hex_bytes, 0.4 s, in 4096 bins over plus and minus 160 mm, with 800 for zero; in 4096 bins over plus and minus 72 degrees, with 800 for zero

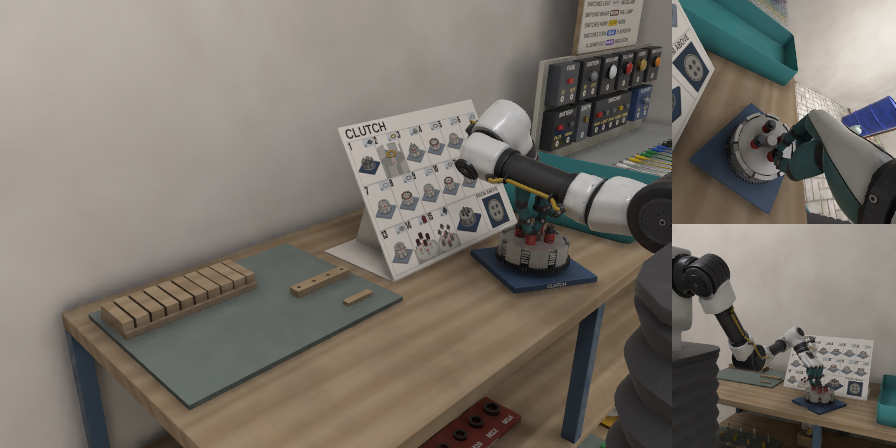R 359 413 1018, 0 100 1, 93 0 37, 1, tips 14 35 124, 17 56 125, 7 45 63, -10 42 56, -22 41 51. Base. Camera 512, 0 37 93, 100 1 0

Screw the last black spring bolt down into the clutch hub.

8068008027FA7FC811FFF80D7FE8098008008008008008007FD80F7F37F98117F6800800800
